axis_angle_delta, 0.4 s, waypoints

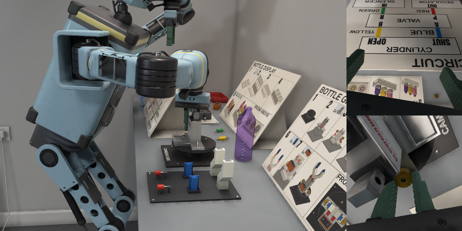R 386 -184 79, 0 1 -100, -99 11 0, 22. L 280 106 346, 0 0 -100, 0 100 0, 110. Base. Camera 401 -1239 425, -7 96 -28, 100 8 3

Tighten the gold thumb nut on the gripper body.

right position: -0.2 -0.1 -0.1; rotation: -0.01 0.01 1.00 17.8; gripper: 3.7
left position: 0.0 0.0 0.0; rotation: 0.81 0.58 0.06 0.1
base: 0.0 -0.1 0.0
